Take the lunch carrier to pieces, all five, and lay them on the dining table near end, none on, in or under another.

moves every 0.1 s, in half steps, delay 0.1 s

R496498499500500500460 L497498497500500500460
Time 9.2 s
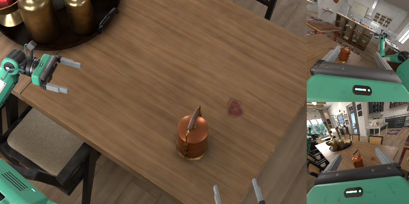C562 R548876381482507598598500518110e516948292 L419872474596507473476478406110e312936456

R494506508499500499460 L509498497496498501460
R488518522494498497460 L527498493490496504460
R483534542489496497460 L554498489483494505460
R477550562486494497468 L578502485476490510500
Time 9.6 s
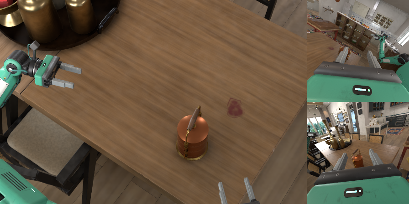C562 R547879384482510598598499519060e516948292 L423872473596508475478473406052e313936457

R474562573484494496500 L591506484470488512500
R471566576483492494500 L592512483467488512500
R469564577483492494500 L592518483467488512500e565496512
R469564577482494496500 L592526483467486512500
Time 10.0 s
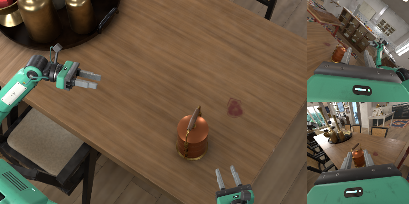C562 R542892400477522595597499524038e518946292 L442875470597511480488452413040e323932461

R469564577480494494500 L592530483467486512500
R471564576482494493500 L589536483467486512500
R471564576483494494500 L585540484467486512500
R471564576483494494500 L584546485469486514500
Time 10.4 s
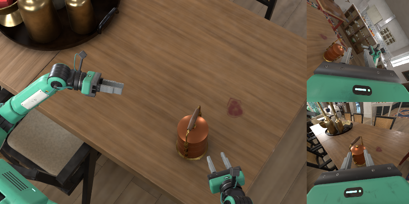C562 R536906416474535590596498529038e523942295 L462882467598516486501432427040e337932462

R469564577482492496500e526486553 L582550484469488514500
R469564577482492496500e522494565 L581554485467488512500
R471564576483494494500e515500569 L578558485467486512500
R472560572483494494500e509504572 L575560485467486512500
